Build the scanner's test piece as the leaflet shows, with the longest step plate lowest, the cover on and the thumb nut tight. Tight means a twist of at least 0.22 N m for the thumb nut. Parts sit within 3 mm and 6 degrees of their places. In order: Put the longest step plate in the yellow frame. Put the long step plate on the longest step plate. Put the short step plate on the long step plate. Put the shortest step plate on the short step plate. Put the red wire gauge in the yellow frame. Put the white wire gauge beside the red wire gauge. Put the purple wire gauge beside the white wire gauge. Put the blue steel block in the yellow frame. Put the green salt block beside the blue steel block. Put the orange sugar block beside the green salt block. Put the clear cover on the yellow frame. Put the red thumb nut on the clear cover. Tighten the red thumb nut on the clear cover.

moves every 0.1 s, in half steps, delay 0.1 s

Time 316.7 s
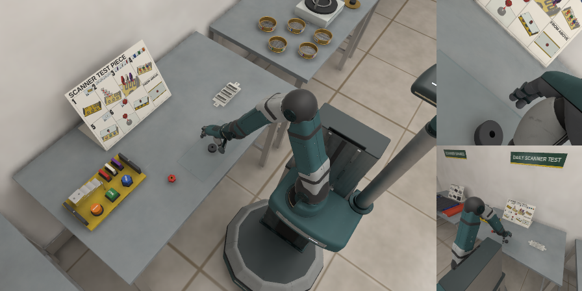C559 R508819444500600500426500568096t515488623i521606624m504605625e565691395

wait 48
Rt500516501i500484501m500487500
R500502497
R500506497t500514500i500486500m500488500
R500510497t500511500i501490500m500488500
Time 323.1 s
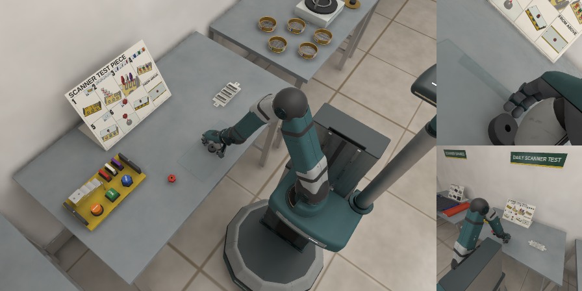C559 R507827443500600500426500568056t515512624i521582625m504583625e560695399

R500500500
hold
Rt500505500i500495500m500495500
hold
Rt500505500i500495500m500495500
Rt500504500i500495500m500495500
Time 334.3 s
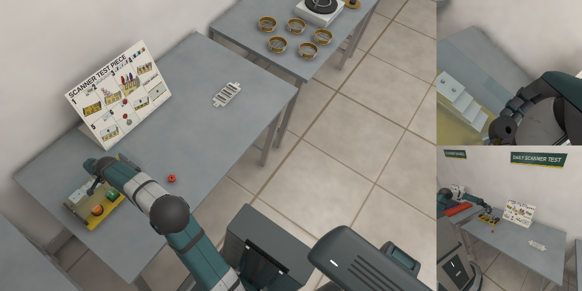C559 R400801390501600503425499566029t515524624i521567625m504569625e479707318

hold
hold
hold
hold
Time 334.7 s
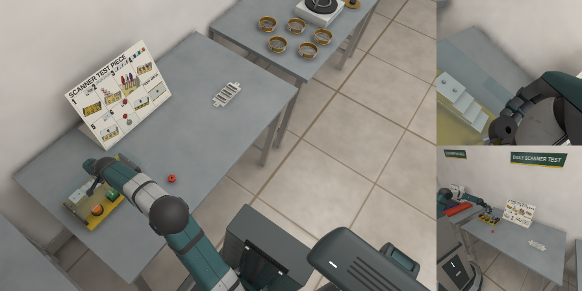C559 R399801390501600503425499566029t515524624i521567625m504569625e479707318

hold
R500500500
R498502499
R500504497499502502500
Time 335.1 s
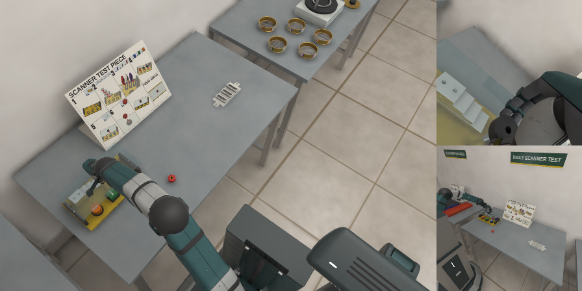C559 R399801390501600503425499566029t515524624i521567625m504569625e479707318

R500504497
R500506497499502502500
R498506499
R498504499
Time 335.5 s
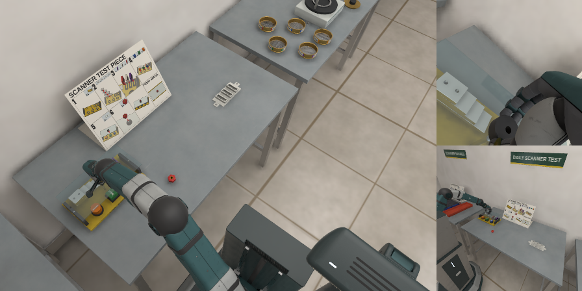C559 R399803389501600502426499567029t515524624i521567625m504569625e479707318

hold
R501500498
hold
hold
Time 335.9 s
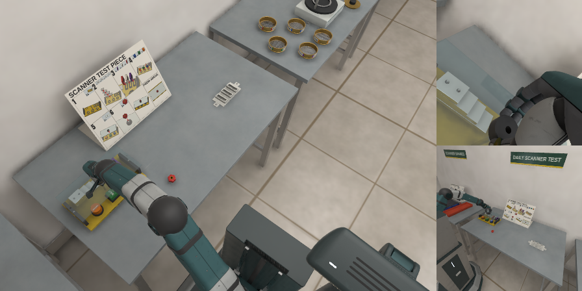C559 R399803389500600502426499567029t515524624i521567625m504569625e479708318

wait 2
R502498501
R502500501
R502502501
R500502500
R500502500
hold
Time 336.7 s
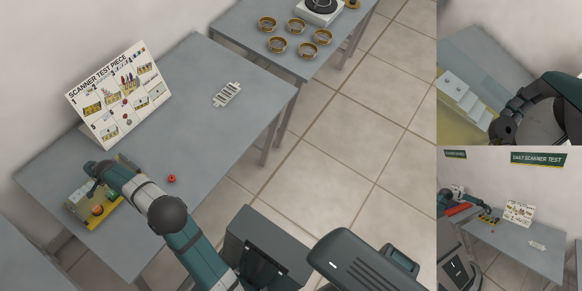C559 R399804389500600502426499567029t515524624i521567625m504569625e478708319

R501500498
R503500500
R502502501
R502504501
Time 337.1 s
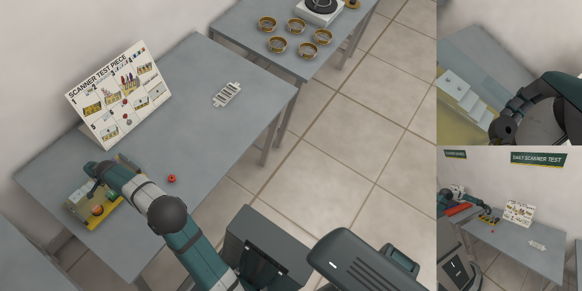C559 R399805389500600502426499567029t515524624i521567625m504569625e478708319

R500504500
R500504500
R500504500
R500506500
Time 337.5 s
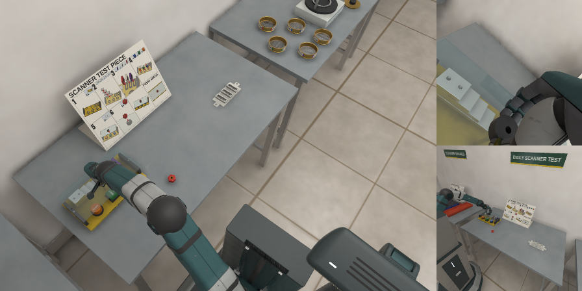C559 R399806389501600502426499567029t515524624i521567625m504569625e478709319

R500506500
R500506500
R502504501
R502506501
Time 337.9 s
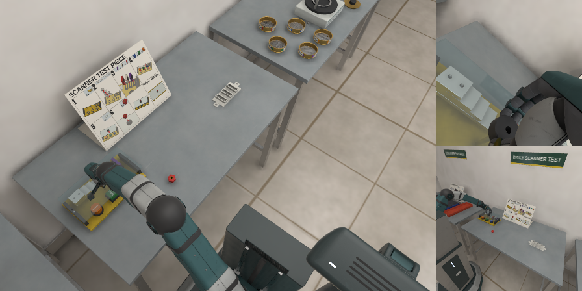C559 R399808389500600502426499567029t515524624i521567625m504569625e477710320

R502506501
R501506498
R501504498
R500498500
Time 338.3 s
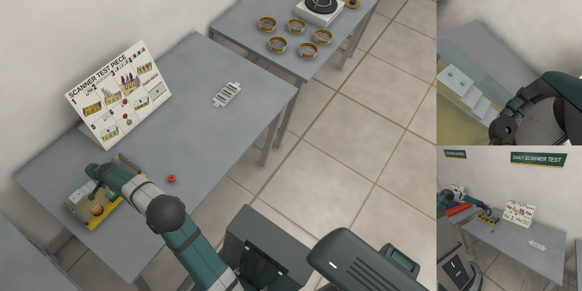C559 R399809389500600502426499567029t515524624i521567625m504569625e477710320

hold
hold
hold
hold
hold
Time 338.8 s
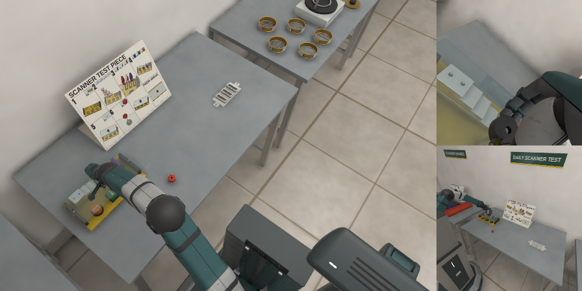C559 R399809389501600502426499567029t515524624i521567625m504569625e477710320

R501498498
hold
R501498498
R501500498
hold
R500500500
R500502500
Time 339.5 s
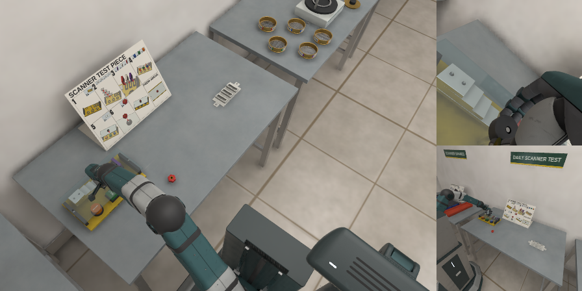C559 R399809389500600502426499567029t515524624i521567625m504569625e477710320

R500502500
R501502498
R503502500
R503502500
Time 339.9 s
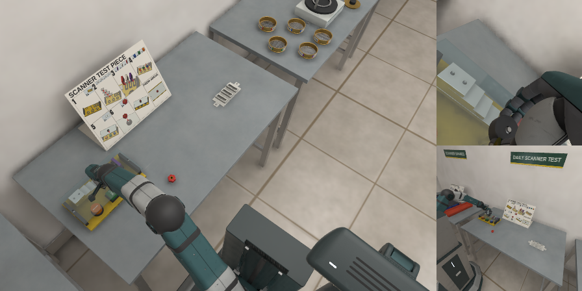C559 R399810389500600502426499567029t515524624i521567625m504569625e477710320

R503504500
R501504498
hold
R500500500
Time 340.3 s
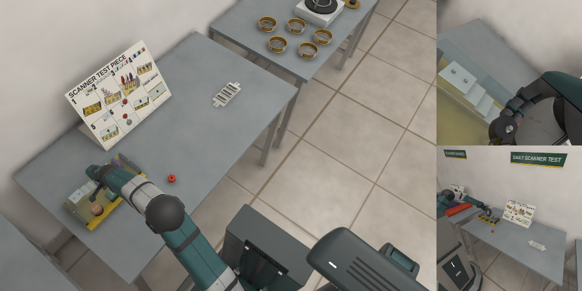C559 R399811389500600502426499567029t515524624i521567625m504570625e477711320

hold
R502500501
R502502501
R500502500
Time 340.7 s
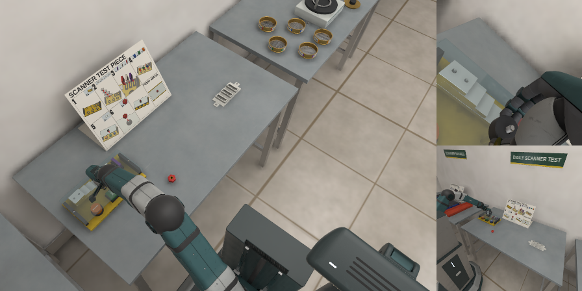C559 R399812389501600502426499567029t515524624i521567625m504570625e476711321

R500502500
hold
R501502498
hold
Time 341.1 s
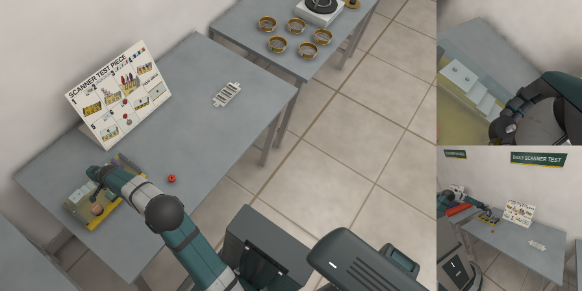C559 R399813389500600502426499567029t515524624i521567625m504569625e476711321

hold
R502500501
R502502501
hold
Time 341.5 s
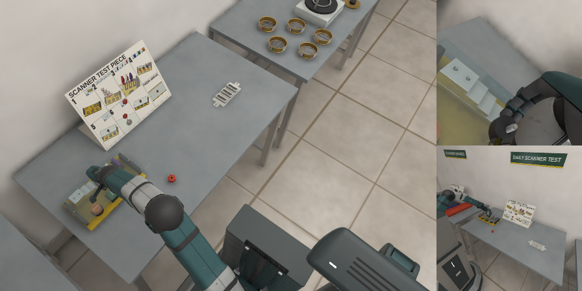C559 R399813389500600502426499567029t515524624i521567625m504569625e476712321

hold
R500502500t501516496i500489497m500493498
Rt500504499i500497499m500498499
Rt500499500i500502500m500502500
Rt500497500i499504500m500504500
R501500498t500494500i500508500m500507500
Rt500486500i500516500m500514500
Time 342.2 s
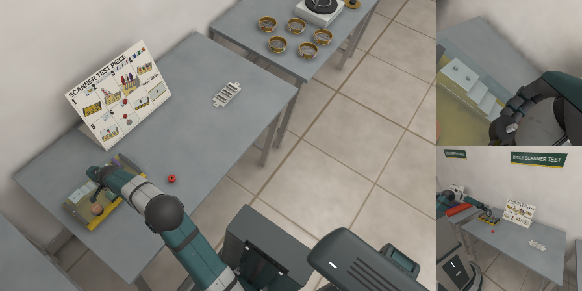C559 R399813389500600502426499567035t515522624i521570625m504572625e476712321

Rm500510500
Rt500492500i500508500
Rt500498500i500501500
Rt500501500
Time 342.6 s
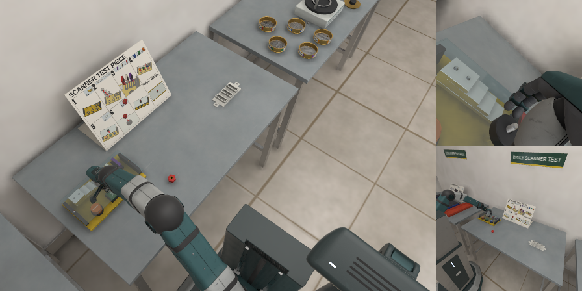C559 R399813389500600502426499567059t515510624i521583626m504583625e476712321

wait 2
R500498500
hold
R500496500
R500486500
R503474497
R510462490
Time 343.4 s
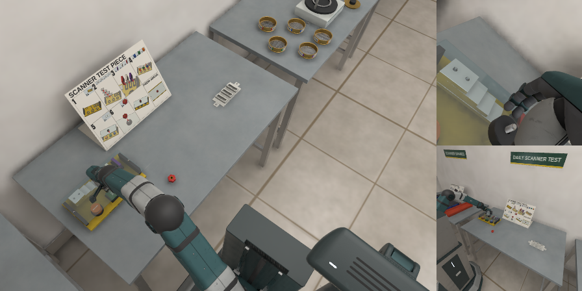C559 R399812389500600502426499567058t515511624i521583626m504583625e476711321

R521458478499502502500
R533464460
R543478442500498500500
R543494432498496499500
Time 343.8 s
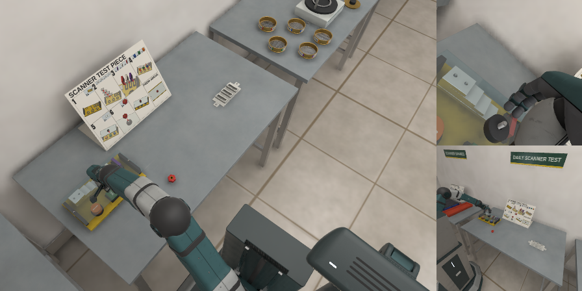C559 R403804384500600502426499567058t515511624i521583626m504583625e481704316

R542504426
R542508423497496500500
R545512426498496499500
R547520433
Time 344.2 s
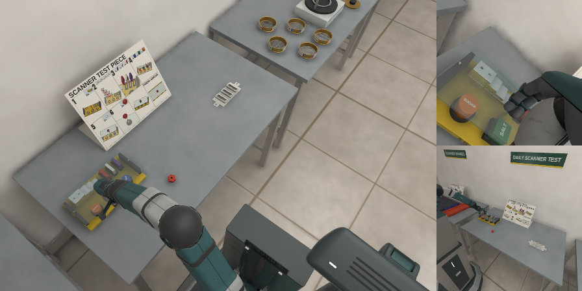C559 R413804369499600501424499565058t515511624i521583626m504583625e489696307

R547528440498498499500
R543534450
R538532464498500499500
R527526476
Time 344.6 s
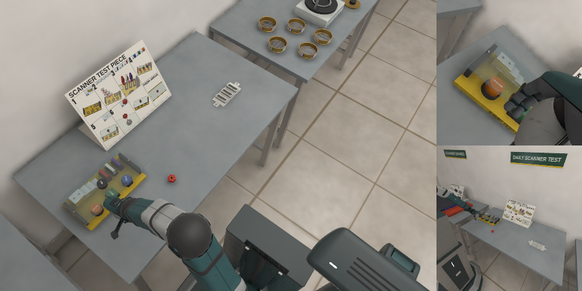C559 R423810356499600501423499564058t515511624i521583626m504583625e493692302

R517516486
hold
hold
hold
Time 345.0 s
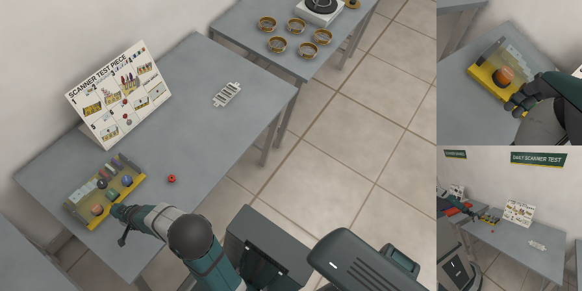C559 R427813352500600500423500564058t515511624i521583626m504583625e494692301

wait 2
Rt500499500i500502500m500498499
Rt500493501i498508501m501485493
Rt500485501i496516500m501468477
Rt500481499i495518498m502465460
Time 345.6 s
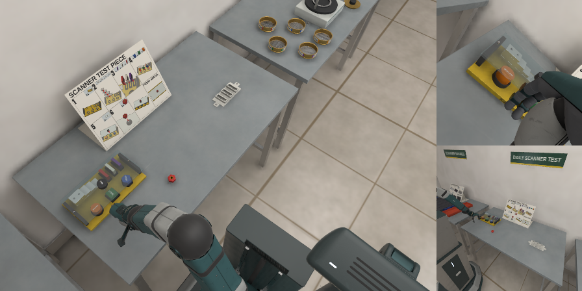C559 R427813352500600500423500564060t515507625i520589626m504574621e494692301

Rt500484498i496514497m502476459
Rm501490476
hold
Rm500500495
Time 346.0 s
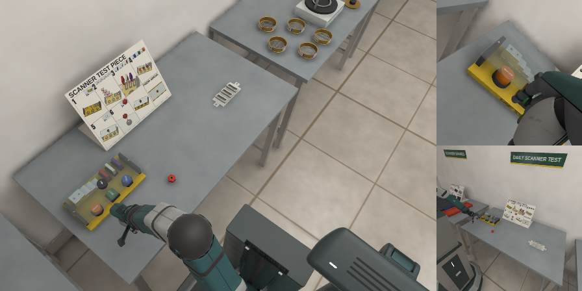C559 R427813352500600500423500564071t515489623i515605624m506543579e494692301

hold
hold
B494500500
B483500500
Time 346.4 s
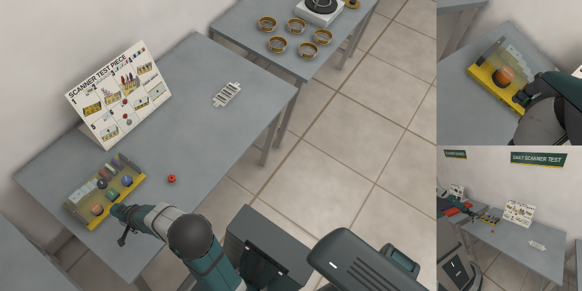C559 R427813352500600500423500564072t515488623i515606624m506544575e494692301

B470500499
B458500499
B449500499
B442500499
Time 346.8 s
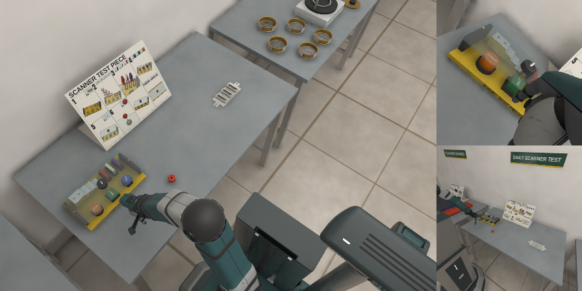C559 R436813364500600500423500564072t515488623i515606624m506544575e501692311

B438500499
B436500499
B437500499
B441500499
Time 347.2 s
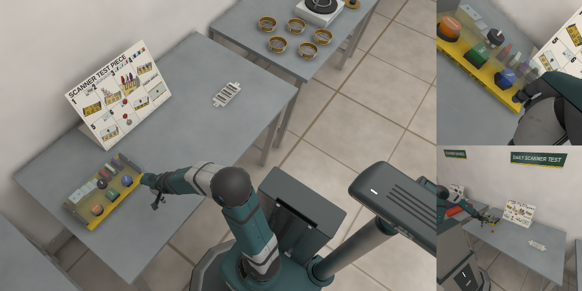C559 R452813385500600500424500564072t515488623i515606624m506544575e516692332

B448500499
B458500499
B469500499
B482500500
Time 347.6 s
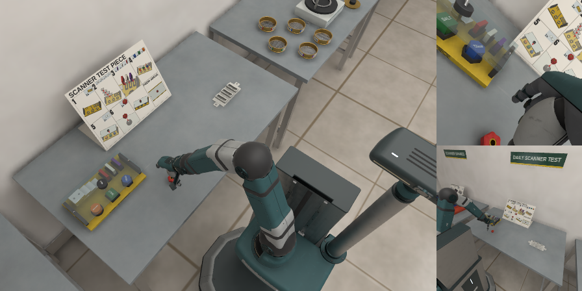C559 R465813402500600500424500565072t515488623i515606624m506544575e530692350

hold
hold
hold
hold
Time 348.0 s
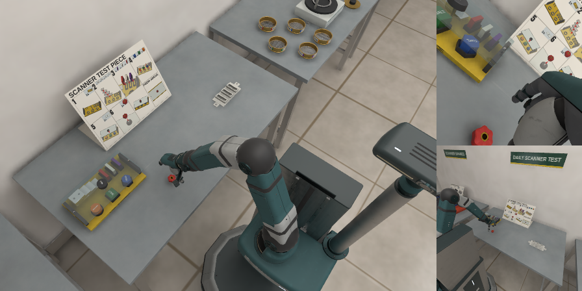C559 R466813404500600500424500565072t515488623i515606624m506544575e533692353

hold
hold
hold
R500500500
hold
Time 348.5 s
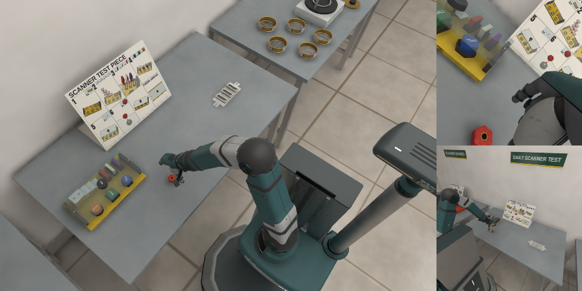C559 R466813404500600500424500565072t515488623i515606624m506544575e533692353

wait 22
R500502500t500510502i500490502
R500504500t500516502i500482502
R500508500t500515501
R500510500t500510500i500488500
R498516499t500508500i500489500
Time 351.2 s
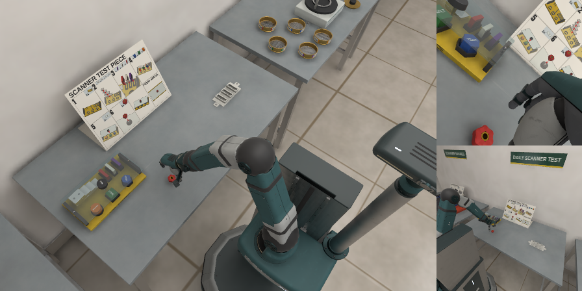C559 R466814405500600500424500565051t515502625i515590626m506544575e532692354

R498520499t500511500i500490500
R498520499t500503500i500498500
R498522499t501511499i501491499m500500497
R500526497t500502500i500498500m500499500
